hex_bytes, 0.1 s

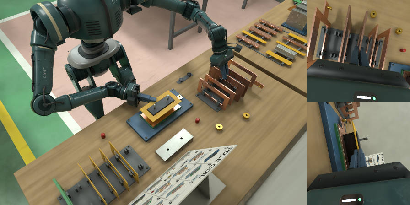R 8 800 662, 95 0 -31, 0 -100 0, 1. L 352 762 786, 33 87 -37, -75 0 -67, 5. Base. Camera 868, 1 78 63, 100 -1 0

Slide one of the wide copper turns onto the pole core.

8017DC7FF841800805FF181A8007D4800800800FFF800800800
